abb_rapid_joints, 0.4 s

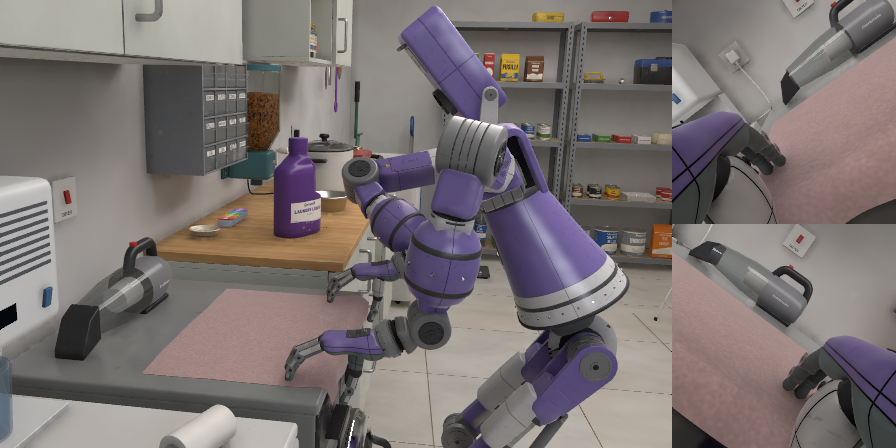R joints 111 -4 -129 128 -164 112 -44, 366 66 -8, 42 5 -91, 90 10 43, 88, tips 15 -5 124, 21 98 125, 5 98 125, -13 99 122. L joints 3 114 -51 117 114 56 -10, 366 476 -10, 45 3 -89, -89 -6 -45, 89, tips 15 5 124, 21 -99 126, 4 -99 125, -12 -99 121. Torso joints 402. Camera 176 1543 502, 15 -97 -21, -99 -16 2
T_ROB_R: MoveAbsJ [110.9,-3.9,-128.7,127.6,-164.2,112.4,-44.5], vmax, fine, tool0;
T_ROB_R: g_MoveTo 88.0;
T_ROB_R: Set_thumb [15.3,-4.9,124.3];
T_ROB_R: Set_index [20.8,97.8,124.6];
T_ROB_R: Set_middle [4.6,98.4,125.1];
T_ROB_R: Set_ring [-12.9,99.0,121.9];
T_ROB_L: MoveAbsJ [3.1,113.9,-51.5,116.9,114.4,56.4,-9.8], vmax, fine, tool0;
T_ROB_L: g_MoveTo 88.8;
T_ROB_L: Set_thumb [15.3,5.0,123.9];
T_ROB_L: Set_index [20.9,-98.9,125.5];
T_ROB_L: Set_middle [4.1,-98.7,125.1];
T_ROB_L: Set_ring [-12.3,-98.9,121.4];
Set_torso [401.8];

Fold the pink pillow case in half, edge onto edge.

T_ROB_R: MoveAbsJ [111.0,-3.9,-128.7,127.4,-164.1,112.1,-44.5], vmax, fine, tool0;
T_ROB_R: g_MoveTo 88.2;
T_ROB_R: Set_thumb [14.6,-4.5,125.0];
T_ROB_R: Set_index [20.8,97.8,125.6];
T_ROB_R: Set_middle [3.6,97.4,125.1];
T_ROB_R: Set_ring [-12.8,99.2,121.9];
T_ROB_L: MoveAbsJ [3.0,113.9,-51.4,116.8,114.4,56.2,-9.8], vmax, fine, tool0;
T_ROB_L: g_MoveTo 88.6;
T_ROB_L: Set_thumb [15.1,5.0,123.9];
T_ROB_L: Set_index [20.9,-98.3,125.2];
T_ROB_L: Set_middle [4.2,-98.3,125.2];
T_ROB_L: Set_ring [-12.3,-98.6,121.2];
